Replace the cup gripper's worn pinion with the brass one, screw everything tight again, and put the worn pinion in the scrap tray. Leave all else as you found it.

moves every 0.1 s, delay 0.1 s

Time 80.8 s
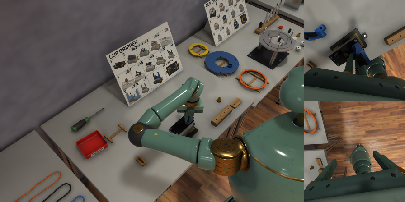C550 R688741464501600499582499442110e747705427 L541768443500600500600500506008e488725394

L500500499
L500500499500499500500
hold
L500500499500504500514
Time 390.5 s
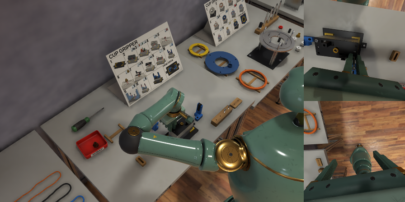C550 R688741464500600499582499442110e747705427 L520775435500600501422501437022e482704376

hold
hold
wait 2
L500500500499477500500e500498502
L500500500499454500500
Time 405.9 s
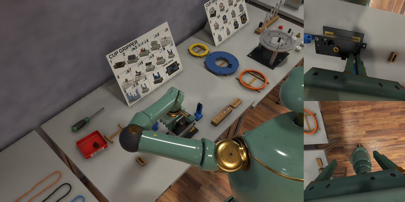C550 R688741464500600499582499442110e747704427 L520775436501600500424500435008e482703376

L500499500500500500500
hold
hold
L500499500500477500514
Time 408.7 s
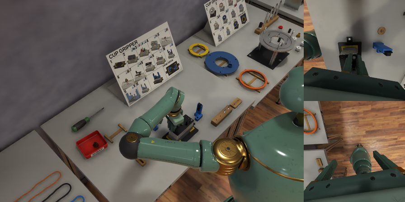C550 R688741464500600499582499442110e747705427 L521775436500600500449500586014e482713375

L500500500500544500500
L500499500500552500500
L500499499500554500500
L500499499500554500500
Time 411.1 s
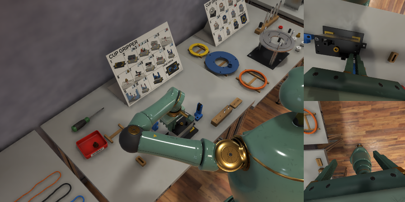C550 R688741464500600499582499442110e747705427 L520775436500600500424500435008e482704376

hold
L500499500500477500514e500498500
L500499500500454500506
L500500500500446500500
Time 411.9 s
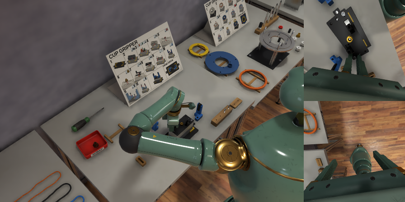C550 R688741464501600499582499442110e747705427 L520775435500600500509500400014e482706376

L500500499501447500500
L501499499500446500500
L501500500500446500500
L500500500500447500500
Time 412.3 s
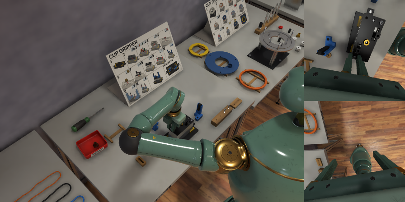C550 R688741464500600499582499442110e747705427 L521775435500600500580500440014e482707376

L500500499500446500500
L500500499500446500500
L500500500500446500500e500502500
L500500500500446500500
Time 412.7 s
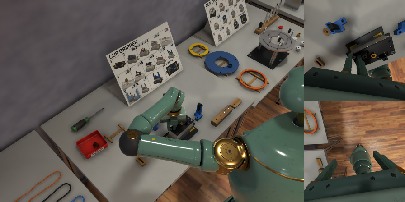C550 R688741464500600499582499442110e747705427 L521775435500600500598500517014e482709375

L500500499500446500500
L500500499500446500500
L500500500500446500500e500500501
L500499500500446500500
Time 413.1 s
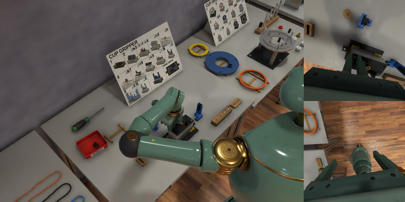C550 R688741464501600499582499442110e747704427 L521775435500600500553500585014e482711375

L500499500500446500500
L500500500500446500500
L500500499500449500500
L501500499500469500500
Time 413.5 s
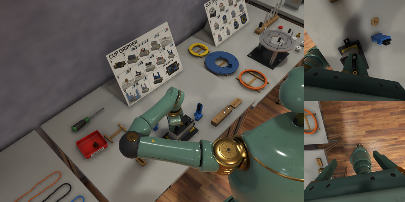C550 R688741464500600499582499442110e747705427 L521775436500600500473500596014e482712375

L501500500500493500486
L500500500500520500500
L500500499500540500500
L500500499500548500500e500495500
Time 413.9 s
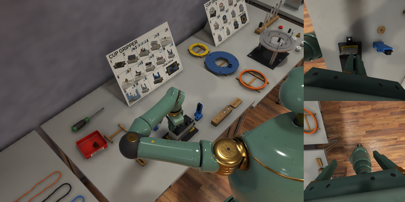C550 R688741464500600499582499442110e747705427 L521775436500600500460500592008e482713375

L500500500500549500500
L499500500500549500500
L499500500500550500500
L499500500500549500500
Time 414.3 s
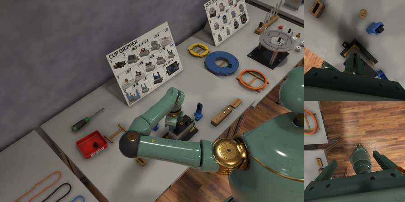C550 R688741464500600499582499442110e747705427 L522775435500600500533500594008e482711375

L500500500501548500500e500496499
L500500500501549500500
L500500500500549500500
L500500500500548500500
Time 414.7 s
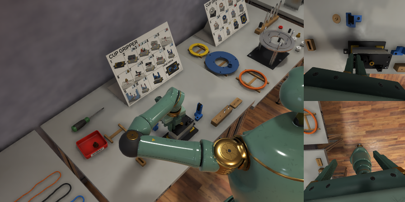C550 R688741464500600499582499442110e747704427 L521775435500600500589500545008e482710375

L500500500500548500500e500493501
L500499500501549500500
L500499500501549500500
L501499500500549500500
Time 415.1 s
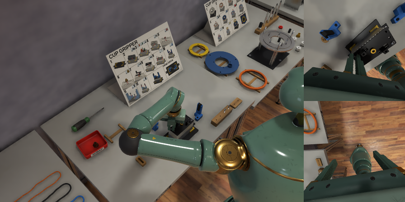C550 R688741464501600499582499442110e747705427 L521775435500600500596500473008e482708375

L501499500500549500500
L501499500500549500500
L501500500500549500500
L501500500500550500500
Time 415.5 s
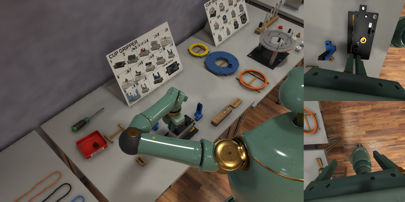C550 R687741464501600499582499442110e747705427 L520775435499600500551500414008e482707376

L501499499500546500500e500493500
L501500499500528500500
hold
hold
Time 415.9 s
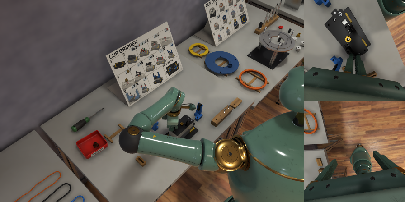C550 R688741464501600499582499442110e747705427 L520775435499600501491501400008e482705376

hold
hold
L501500499500521499500
L501500499500543500500
L501500499500551500500
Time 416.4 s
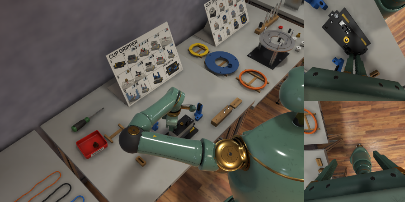C550 R688741464501600499582499442110e747705427 L520775435500600501477501403008e482705376

L501500499499547500500
L501499499500529500500
L500499499500510500500
hold
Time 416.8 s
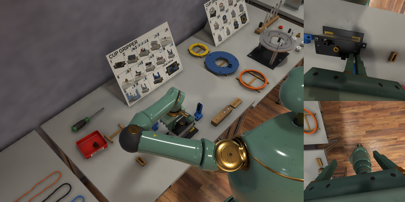C550 R688741464501600499582499442110e747705427 L520775436500600501423500436008e482704376

hold
hold
L500499499500477500515
L500499500500454500506
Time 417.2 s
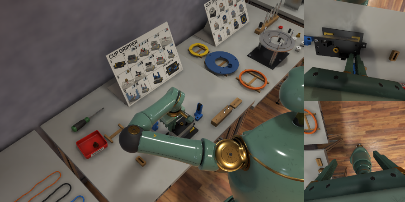C550 R688741464500600499582499442110e747705427 L520775436500600501426500433008e482704376

L500500500500447500500e500500502
L500500500500447500500
L500500500500447500500
L500500500500448500500
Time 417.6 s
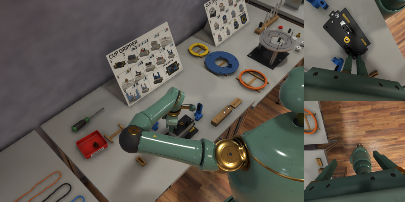C550 R688741464500600499582499442110e747705427 L520775435500600500497500400014e482705376

L500500500500448500500
L500500500501447500500
L500500499501447500500
L500500499500448499500e500501499
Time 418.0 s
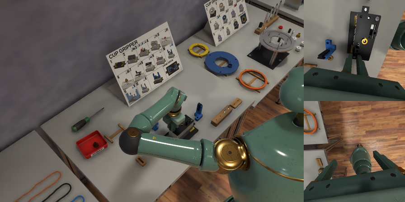C550 R688741464500600499582499442110e747705427 L521775435499600500571501429014e482707376

L501500500500447499500
L501500500500451500500
L500500499500471500500
L500500499500494500486
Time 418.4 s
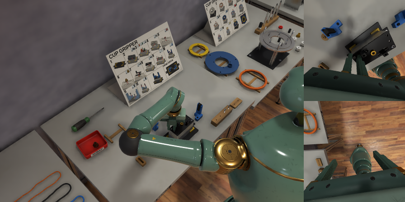C550 R688741464500600499582499442110e747704427 L521775435500600500600500495014e482708376

L500500499500521500500
L500500499500544500500
L500500499500553500500
L500500499500553500500
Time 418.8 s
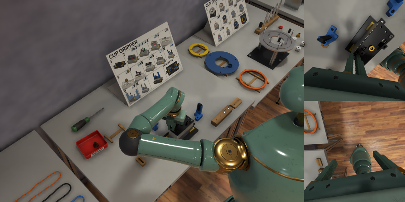C550 R688741464500600499582499442110e747704427 L521775435500600500590500456008e482708375

L500500499500554500500e501492503
L500500500500554500500
L500500500500554501500
L499500500500549501500
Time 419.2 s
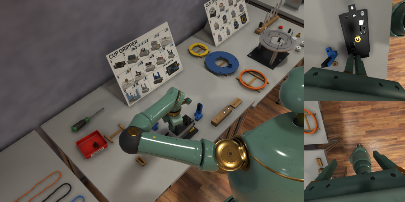C550 R688741464500600499582499442110e747705427 L521775435500600500527500404008e482706376

L499500500500530500500
hold
L500500500500501500500
hold
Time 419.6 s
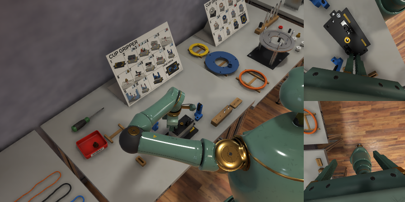C550 R688741464500600499582499442110e747705427 L521775435500600500490500400008e482705376

hold
L499500500500522500500
L499500500500543500500
L499500500500550500500
L499499501501547500500
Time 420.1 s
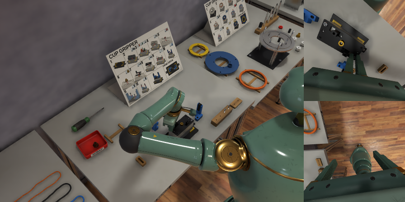C550 R688741464500600499582499442110e747705427 L521775435500600500450500414008e482705376

L499499501501528500500e500496501
L500499500500509500500
hold
hold
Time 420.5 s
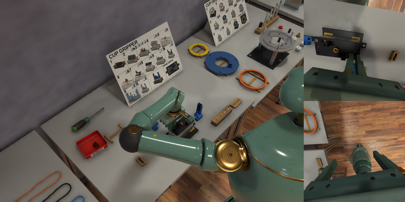C550 R688741464500600499582499442110e747705427 L520775436500600500423500436008e482704376

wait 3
L500499501
hold
hold
L500499501500477500514
L500499501500454500506
L500499500500446501500
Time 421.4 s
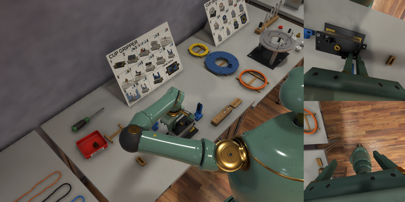C550 R688741464500600499582499442110e747705427 L520775436500600500441500419022e482704376

L500500499500447501500
L500500499501447500500e500503499
L500500500501447500500
L500499500500447500500
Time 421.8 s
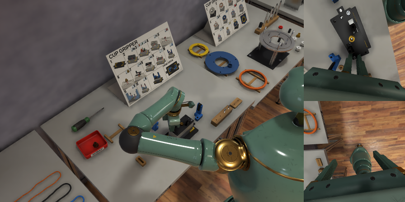C550 R688741464500600499582499442110e747705427 L521775435500600500519500402014e482706376

L500499500500446500500
L500500500500445500500
L500500499501446500500e500501499
L500500499501446500500
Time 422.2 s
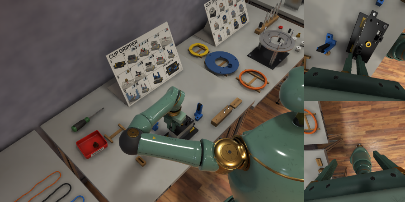C550 R688741464500600499582499442110e747705427 L521775435500600500585500448014e482708376

L500499500500446500500
L500500500500446500500
L500500500500446500500
L500500499500447500500
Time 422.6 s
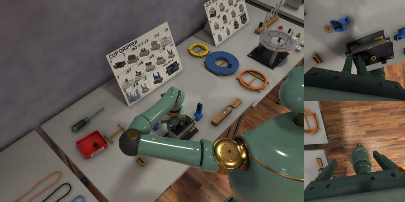C550 R688741464500600499582499442110e747705427 L521775435500600500596500529014e482709376

L501500499500447500500e500501500
L501500500500447500500
L500499500500446500500
L500500500500446500500
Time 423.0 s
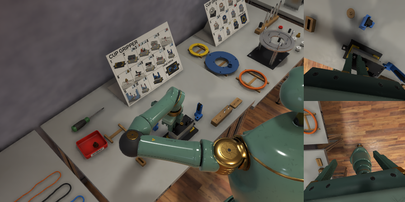C550 R688741464500600499582499442110e747704427 L522775436500600500544500590014e482710376

L500500500500446500500
L500499500500446500500
L500499500500450500500e499499499
L500500500500468500500
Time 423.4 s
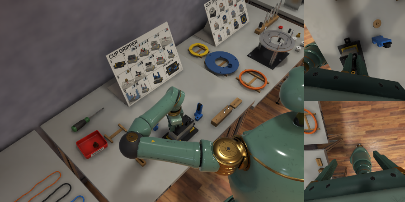C550 R688741464500600499582499442110e747704427 L521775436500600500464500593014e482713375

L500499500500493500486
L500499499500520500500
L500499500500540500500
L499500501500548500500
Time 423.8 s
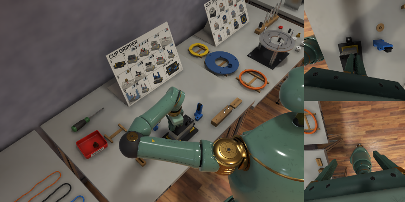C550 R688741464500600499582499442110e747705427 L522775436500600500468500595008e482712375

L499500500501550500500
L499500500501549500500
L499499501501549500500
L499499501500550501500e500494501
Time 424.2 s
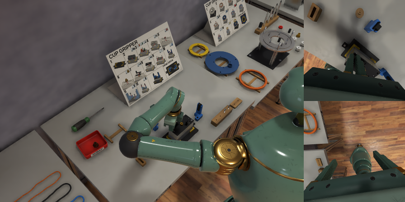C550 R688741464500600499582499442110e747705427 L522775435501600499541500591008e482711375

L499499501501550501500
L500499501501549500500
L500499501501549500500
L500500501500549500500
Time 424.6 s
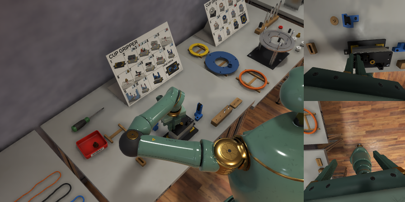C550 R688741464501600499582499442110e747704427 L521775435500600500593500538008e482710376

L500500500500550500500e500493501
L501499500500550500500
L500499499500548500500
L500499499500549500500
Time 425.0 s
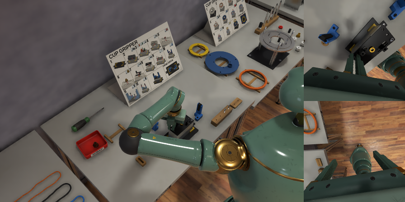C550 R688741464500600499582499442110e747705427 L521775435499600500593500464008e482707376

L500499499500550500500
L500500500500549500500
L500500500500549500500
L500500500500549500500
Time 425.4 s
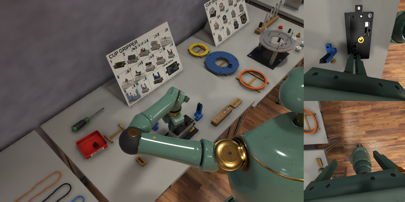C550 R688741464500600499582499442110e747705427 L521775435500600500542500409008e482707376

L499500500500546500500e501494502
L499500500500527500500
L500499500500509500500
hold
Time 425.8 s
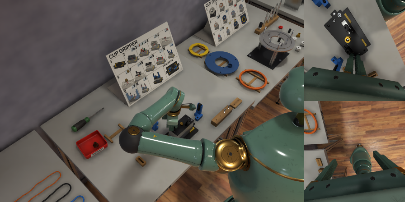C550 R688741464500600499582499442110e747705427 L520775435500600500491500400008e482705376

hold
hold
L500499500501521500500
L500499500501543500500
L500500500500551500500
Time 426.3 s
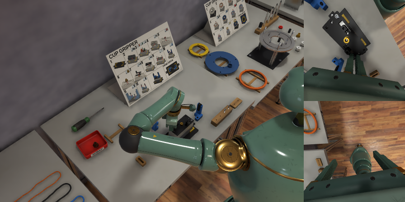C550 R688741464501600499582499442110e747705427 L520775435500600500477500403008e482705376

L500500500500547500500
L500500500500529500500
L500500500500510500500
hold
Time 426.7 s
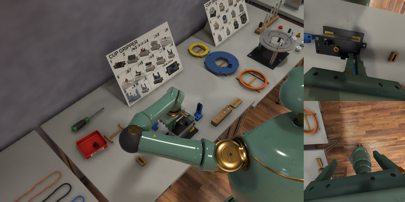C550 R688741464500600499582499442110e747705427 L520775436500600501424501435008e482704376

hold
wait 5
L500501500500500500515
L500501500500500500508
hold
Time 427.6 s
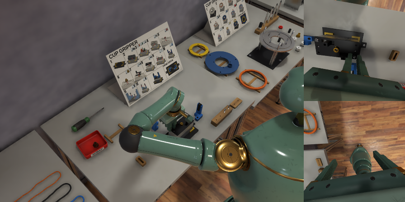C550 R688741464500600499582499442110e747705427 L520775436500600500423501437022e482704376

hold
L500497499
L500492499
L500485499
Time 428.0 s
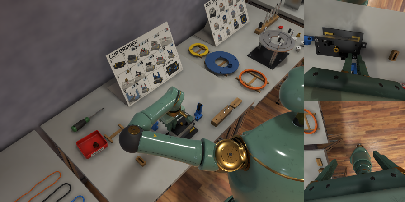C550 R688741464501600499582499442110e747705427 L520774436500600500423500437016e482704376

L501479499
L508478504500489500500e503488506
L521482511500469500500
L531489517500456500500
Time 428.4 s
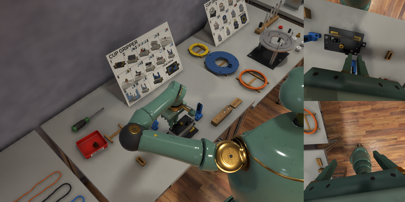C550 R687741464501600499582499442110e747705427 L523765437500600501432501427016e483701376

L535496518500451500500
L536499518500448500500
L536501518500448499500
L536502518500448499500
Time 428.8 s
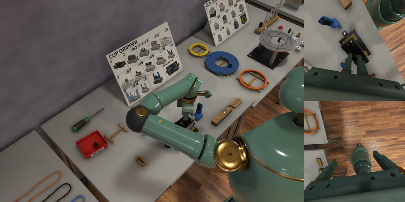C550 R688741464501600499582499442110e747705427 L538763444499600500502500400016e488698392

L535502519501448500500e519501536
L535501519501448500500
L537501518501448499500
L537502518501449499500
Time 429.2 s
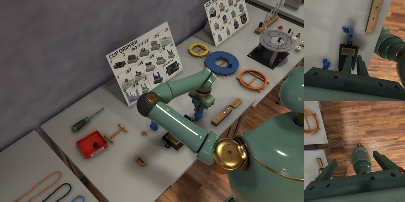C550 R688741464501600499582499442110e747704427 L555764452499600500573500432016e496699409

L537501519501448500500
L536501519501448500500
L536501518501448499500
L536501518501448499500
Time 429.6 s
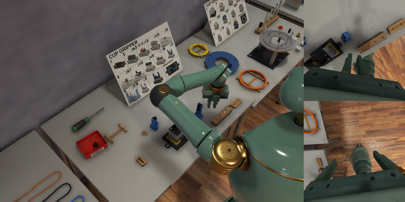C550 R688741464501600499582499442110e747704427 L572765461499600500600501506016e508703423

L536501517500449500500
L534505516500454500500
L528513514501462500500
L519520509501473500500
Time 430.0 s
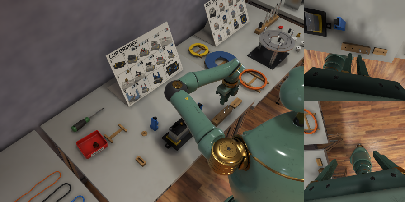C550 R688741464501600499582499442110e747704427 L587767468500600499570501571016e522709433

L511525505501484499500
L505525502501493499500
L501519501
L500511500
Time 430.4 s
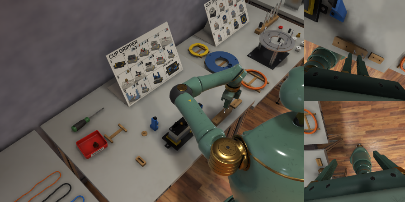C550 R688741464501600499582499442110e747704427 L592777471500600500553500585016e528717436

hold
hold
hold
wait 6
L500502500
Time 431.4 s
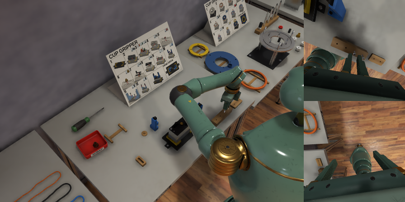C550 R688741464500600499582499442110e747704427 L592779471500600500554500584016e528719436

L499505500
L499509500
L499511499
L499509499
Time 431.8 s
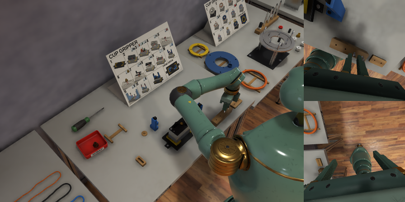C550 R688741464500600499582499442110e747704427 L591782471500600500554500584016e528720436

L499506500
L500503500
hold
hold
